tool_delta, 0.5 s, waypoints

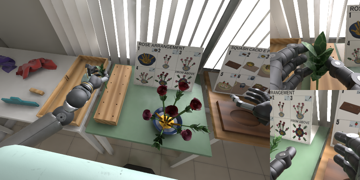R 491 484 329, -19 38 91, 98 2 20, 66, tips 0 -43 145, 23 41 146, 0 41 146, -23 41 146. L -185 491 487, 17 32 93, 97 9 -21, 27, tips 0 23 144, 23 -18 146, 0 -22 147, -23 -9 147. Base. Camera 739, 0 80 60, 100 0 0

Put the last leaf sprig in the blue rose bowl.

R500500500500500500501t500500500i500501500m500501500r500500500 L501568498474499472486t500496499i500501499m500504499r500502499 B500500500
